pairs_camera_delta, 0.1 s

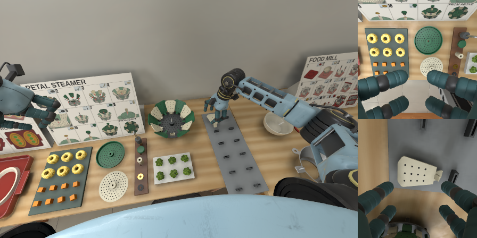R 166 -20 692, -16 58 80, 33 79 -51, 61, tips 19 -39 131, 19 39 131, -19 39 131, -19 -39 131. L -366 11 374, 0 54 84, 99 -13 8, 20, tips 19 18 109, 19 -18 109, -19 -18 109, -19 18 109. Base. Head -9 57. Camera 643, 0 -54 -84

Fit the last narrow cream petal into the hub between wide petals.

R: position x=+2 y=+1 z=-2 rotation rx=-1.1 ry=-8.5 rz=-8.7 grip=+1 thumb thumb_x=+0 thumb_y=+0 thumb_z=+0 index index_x=+0 index_y=+0 index_z=+0 middle middle_x=+0 middle_y=+0 middle_z=+0 ring ring_x=+0 ring_y=+0 ring_z=+0 | L: position x=+0 y=+0 z=+0 grip=+1 thumb thumb_x=+0 thumb_y=+0 thumb_z=+0 index index_x=+0 index_y=+0 index_z=+0 middle middle_x=+0 middle_y=+0 middle_z=+0 ring ring_x=+0 ring_y=+0 ring_z=+0 | base forward=+0 left=+0 turn_left=+0.0 | head pan=+0.1 tilt=+0.0
